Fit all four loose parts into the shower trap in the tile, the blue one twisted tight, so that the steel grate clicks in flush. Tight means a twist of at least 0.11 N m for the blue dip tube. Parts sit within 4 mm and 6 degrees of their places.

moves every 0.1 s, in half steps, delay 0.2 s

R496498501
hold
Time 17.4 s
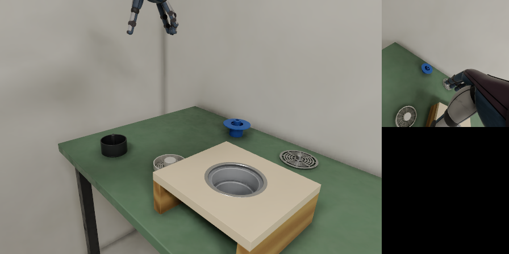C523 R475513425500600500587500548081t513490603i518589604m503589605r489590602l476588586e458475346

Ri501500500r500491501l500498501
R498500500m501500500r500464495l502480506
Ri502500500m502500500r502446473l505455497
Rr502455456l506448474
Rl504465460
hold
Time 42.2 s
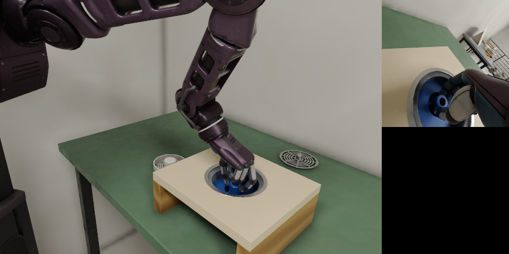C523 R525586376501600500589500454018t512523604i520553605m505554605r492536547l482535543e513487349

hold
R500502502500514500500t503522492i498489496m500490496
R500502502500540500500t504529488i498486495m500487495
R500502502500568500500
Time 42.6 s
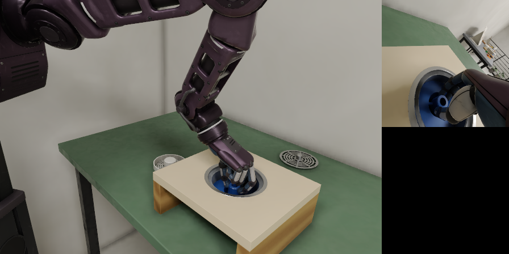C523 R525586376501600500589499454018t512523604i520553605m504554605r492536547l482535543e513488349

R500500500500588500500t505530487i498485494m500486494
R500500500500598502500
R500500500500602502500
R498502500498604500500
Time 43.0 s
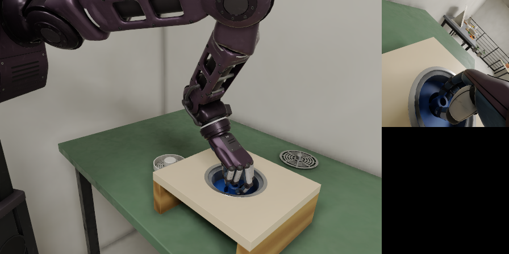C523 R525586376501600500563500422017t511523604i521552605m505554605r492536547l482535543e515491351

R498500500498602500500
R498500502500602500500
R498500502500602500500t508530487i496486495
R498500502500602500500
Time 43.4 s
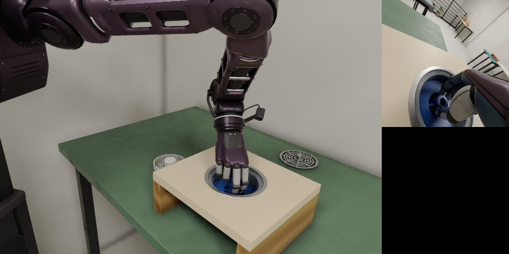C523 R525586376500600499497499400017t510524604i521552604m505554605r492536547l482535543e517495355

R498500502500600500500
R498500500500600498500
R498500500500600498500
R498500500500598500500
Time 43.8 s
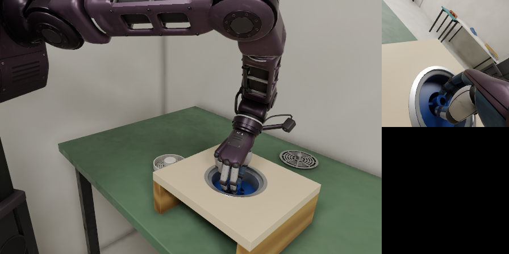C523 R525586376499600499433499426017t512524604i520553605m505554605r492536547l482535543e517496355

R498500500500590500500
R498500500500580500500
R498498502500574498500
R498498502500568498500
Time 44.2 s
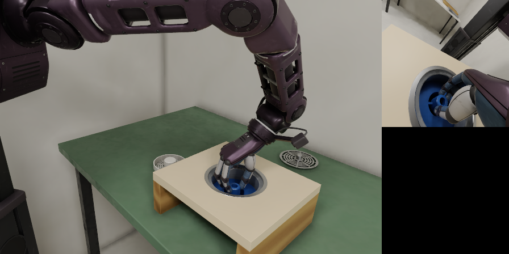C523 R525586375499600499401499484017t513524604i520553605m505554605r492536547l482535543e516494353

R498500502500562500500
R498500502500554500500
R498500502500552500500
R499500504500550500500
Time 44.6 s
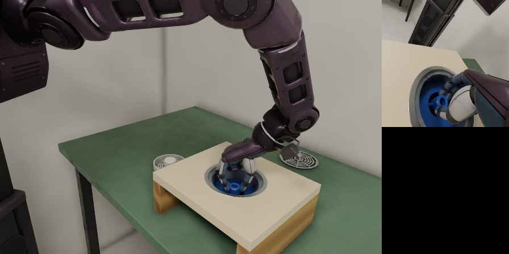C523 R525586375499600500405499531017t512524604i520553605m505554605r492536547l482535543e514491349

R499500504500550500500
R499500504500542498500
R499500504500530498500t511529488i497485494m499484493
R499500504500520500500
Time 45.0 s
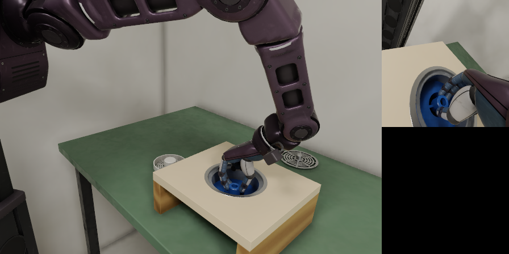C523 R525586375499600500422499562016t509524604i520552605m505554605r492536547l482535543e512488346

R499500504500492500500t513529487
hold
hold
hold
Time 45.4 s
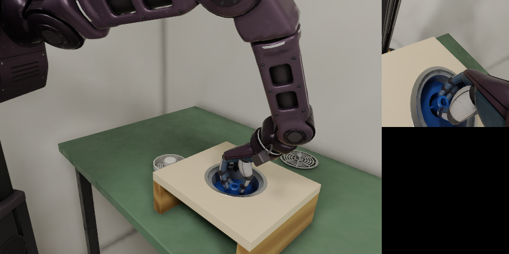C523 R525586375499600500429499571016t508524604i520552605m504554605r492536547l482535543e511488345

Rt513530487i497485494
Rt508518495i498491497m501491497
R499498504t501502500i500499500m500499500
R499496504t500498500i500502500m500502500
Rt500497500i500504500m499504500
R500486502t501492500i500509500m500509500r500500501l500500501
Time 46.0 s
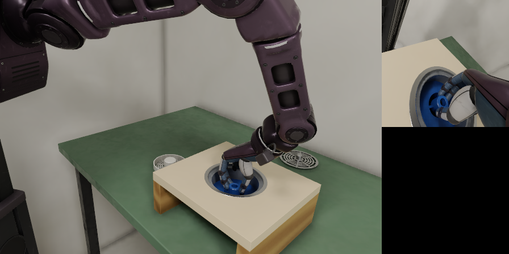C523 R525586375499600500427499568018t509522604i521552605m504554606r492536547l482535543e511488345

R500464502t503485500i500517500m500514500
R499440510t503489500i499514500m501511500r500498505l500498504
R492422527500496500500t503494500i499508500r500499503l500499503
R482426552500494500500i499501500m501502500r500498504l501498503
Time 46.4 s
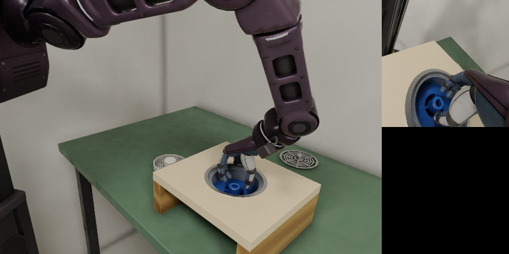C523 R525582375499600500427499568040t510512605i521565605m504565606r492536548l481535544e510485344

R470452581500492500500r500499503l501499503
R459480599500490502500t500501500
R453498604500490502500
R447506600500492500500r500500502l500500501e524520532
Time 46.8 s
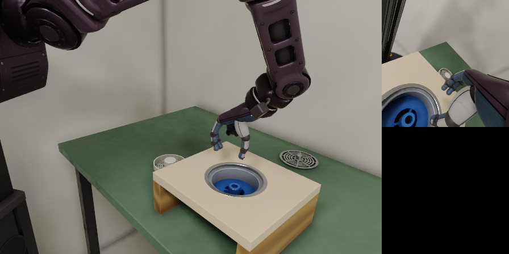C523 R521569387500600500424500565047t512509605i520569605m505569606r492533553l482532548e507476345

R440508592500492500500
R433510585502492500500
R428516583502490500500
R426524576502492500500
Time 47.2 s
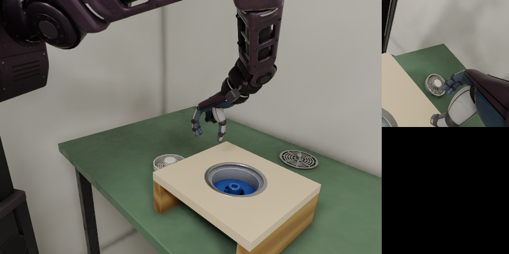C523 R510571407499600499420500560046t512510604i520569605m505569606r492533555l482532549e512479352

R422536568502492500500
R426546554500494500500
R437556542500494500500
R456560526502496500500
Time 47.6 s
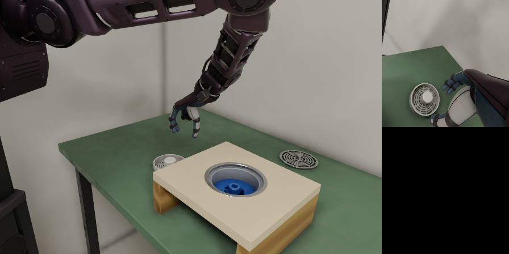C523 R495577421499600500416500555046t512510604i520569605m505569606r492533555l482532550e517487361

R474556510502496500500
R486542502
R494520499
hold
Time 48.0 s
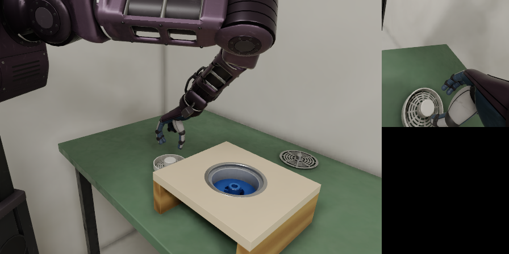C523 R488588426499600500415499552046t512510604i520569605m505569606r492533555l482532550e520503366

hold
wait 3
R496500499
hold
hold
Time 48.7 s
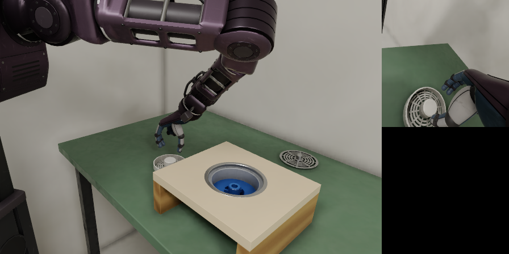C523 R487590426499600500415499552046t512510604i520569605m505569606r492533555l482532550e520505366

hold
R500518500
R500538498
R500546498
R500540500
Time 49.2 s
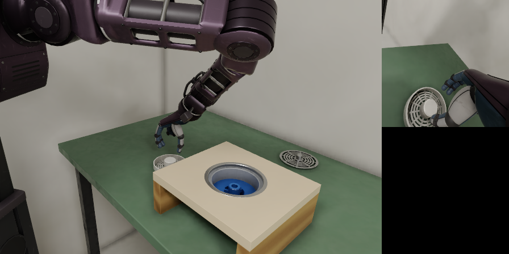C523 R487591425499600500415499552046t512510604i520569605m505569606r492533555l482532550e520506366

R498532502
R496524499
hold
R498504500
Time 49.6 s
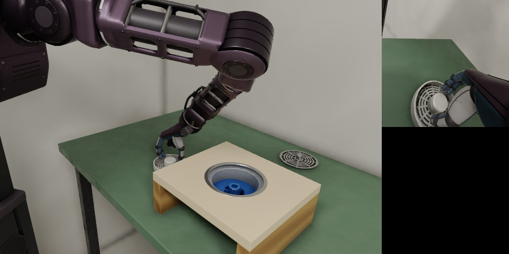C523 R488599425499600500415499552046t512510604i520569605m505569606r492533555l482532550e519513366

hold
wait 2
Rt500505500i500495500m501495500
hold
Ri500495500m500495500
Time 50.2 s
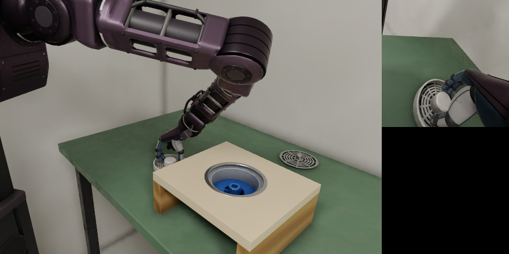C523 R487601425499600500415499552046t512510604i520569605m505569606r492533555l482532550e519515366

Rt500504500i500495500m500494500
Rt500504500i500495500m500494500
Rt500504500i500495500m500494500
Rt500504500i500495500m500494500
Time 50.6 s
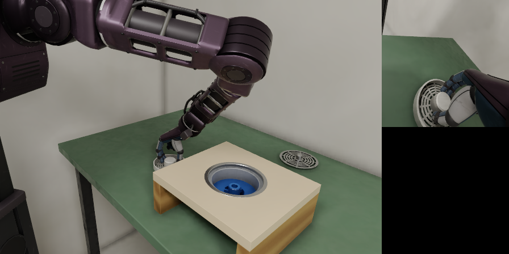C523 R487601425499600500415499552034t512515605i520562605m505562606r492533555l482532550e519515366

Rt500499500i500495500m500499499
R498498502t500501500i500499500m500498499
R498496502t501507498i500498499m500496498
R497482504t501514497i499497499m500494498r500500498l500501498
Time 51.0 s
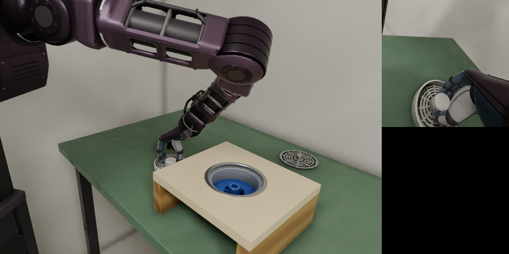C523 R487601425499600500415499552030t512515605i520558606m505559606r492533555l482532550e519515366

R495460503t501512498l501500498
R502434500500504500500i499496499r500500497
R511414494500508500500l501501498
R528404488500516500500r500500498l501500498
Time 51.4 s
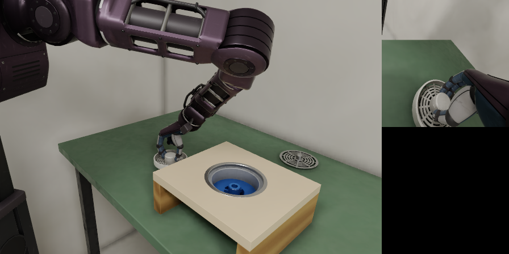C523 R487596425499600500415499552028t513517604i520558605m506558605r492533554l482533548e520512366

R541406480500526500500t500512498i500495499m499493498r500500498e482384473
R550420473500536500500t501513497i499494499r500500498l500500498e473402460
R555440466500540500500t501514497m499492498r500500498e469428451
R552464461500540500500r500500498l500500498
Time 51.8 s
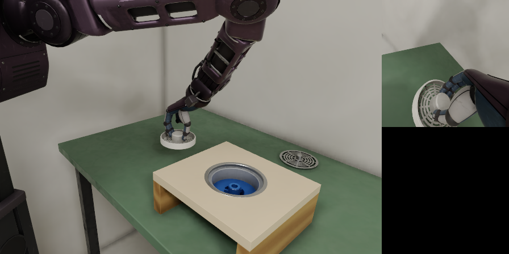C523 R494577422500600500423499564028t513517604i520558605m505558605r492533551l483533546e518490363

R548480460500540500500r500501498l500501498
R540486461500538500500t500514497
R536492461498538500500t500512498i500495499m501493498
R532496462498540500500t500509498i500496499m501494498r499501499
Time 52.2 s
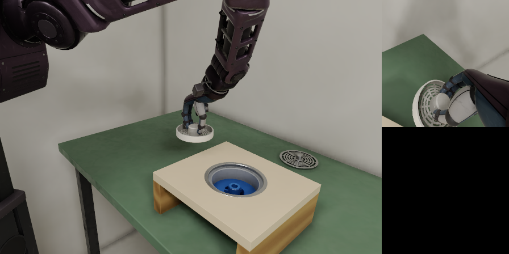C523 R504570414499600501444499583028t513518604i519558605m505558606r492534549l482534544e512478354

R529500464500540500500l500501500
R527502466500540500500t500510498
R525500467500538500500r500501499
R523500467498538500500
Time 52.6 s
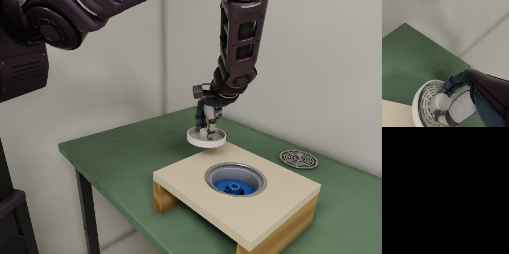C523 R511569406499600501469499595028t513517604i520558605m506558606r491535548l482535543e507475346

R519500466498538500500
R517500466498540500500
R517500468500540500500
R515500468500540498500
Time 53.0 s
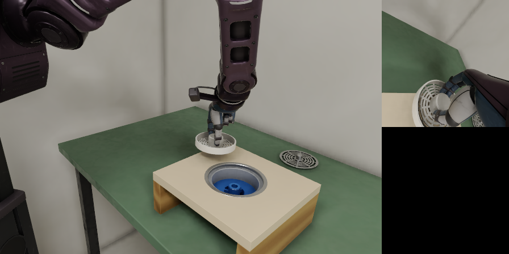C523 R516569399499600500496500600028t512517604i520557605m506558606r492535547l482535543e503474340

R514500470500538498500
R512500471500538500500
R512500471500540500500
R510500471498540500500
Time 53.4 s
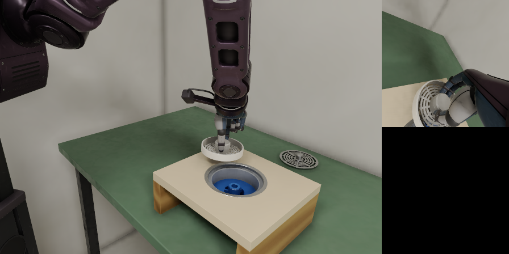C523 R519570392500600501524499597028t512517604i520557605m506558606r492535547l482535543e498473334

R510500471498540500500
R510502471500538500500
R510502471500538500500
R509502469500538500500
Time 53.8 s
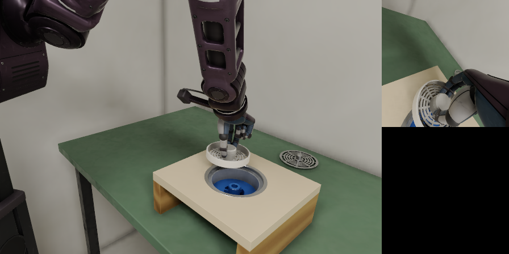C523 R522570386500600501550500587028t512517604i520557605m506558606r492535547l482535543e495473330

R509502469498540500500e487498490
R506502473498538500500e491500493
R504504474498534500500e493504493
R503508480500530500500e495510491
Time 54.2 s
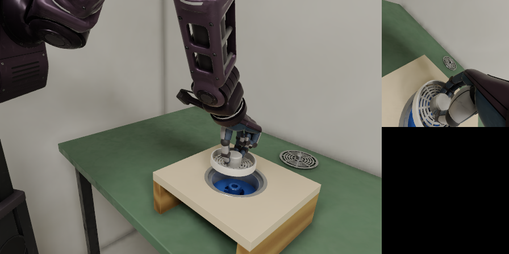C523 R524570380500600501572500570028t512517604i520557605m506558606r492535547l482535543e491473326

R502510486500522500500e501514494
R501510494500514500500e505512497
Re504506501
hold
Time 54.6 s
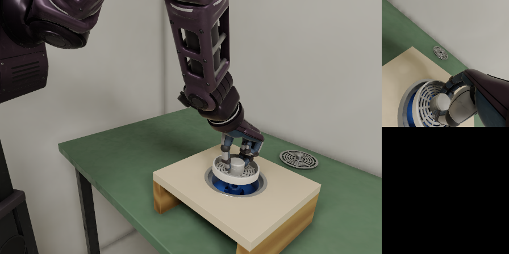C523 R525572375500600501584500555028t512517604i520557605m506558606r492535547l482535543e490475324

hold
hold
R501508504
R503518507
R503528507
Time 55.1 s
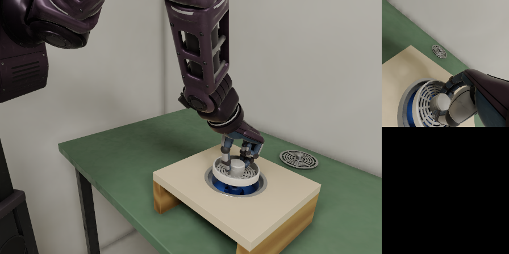C523 R525573375500600501584500554028t512517604i520557605m506558606r492535547l482535543e490475324

R501534504
R501536504
R499534504
R498528502
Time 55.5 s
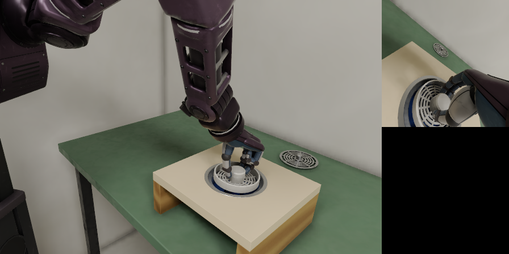C523 R525578376500600501584500554028t512517604i520557605m506558606r492535547l482535543e493481324

R498522502
hold
hold
R500500502
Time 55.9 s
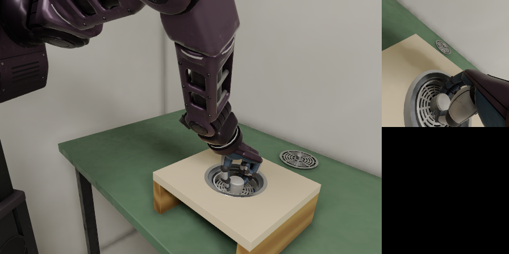C523 R525584376500600501584500554028t512517604i520557605m506558606r492535547l482535543e495487324

Rt501512498m499495499r500501499
hold
R500500502500502500500t501506499i500498499m500497499
R500498502t499500500i500499500m501500500r500499500
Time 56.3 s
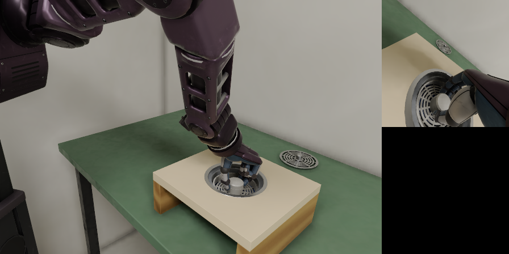C523 R525585376500600501584500554028t512517604i520557605m505558606r492536547l482535543e495487324

Rt500498500i500502500m501502500
Rt500496500i500505500m500504500
R500484502t500492500i500511500m500511500r500500501l500500501
R502458502r500499503l500500503
